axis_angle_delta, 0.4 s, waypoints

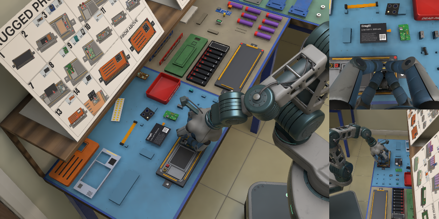R 495 -76 51, 44 -22 -87, -86 -37 -35, 14, tips 0 -17 158, 16 0 157, 0 16 157, -16 0 157. Base. Camera 434 551 1061, 12 -58 -81, -99 -10 -8

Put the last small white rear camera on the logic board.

position: 0.0 -0.1 -0.5; rotation: 0.19 -0.62 0.76 0.8; gripper: 1.4; thumb: 0.0 -0.1 0.0; index: 0.0 0.0 0.0; middle: 0.0 0.0 0.0; ring: -0.1 0.0 0.0
base: 0.0 0.0 0.0
